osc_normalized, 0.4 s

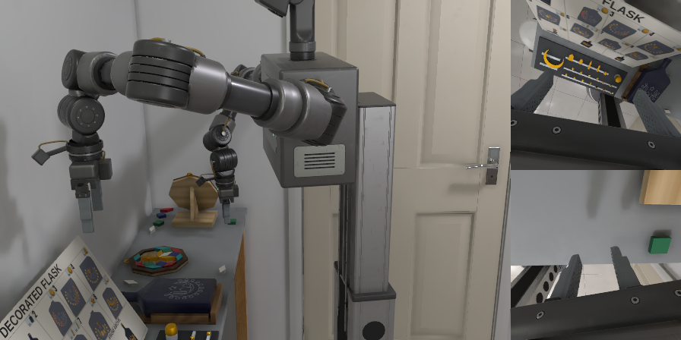R 234 -473 68, 0 0 -100, 4 -100 0, 41. L 532 292 395, 0 0 -100, 0 -100 0, 110. Base. Camera 309 1408 814, -9 -95 -29, -99 10 -3

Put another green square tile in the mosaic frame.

[-0.170, -0.395, -0.034, -0.003, 0.001, -0.213, 0.26, 0.000, 0.000, 0.000, 0.000, 0.000, 0.000, -1.00, 0.000, 0.000, 0.000]
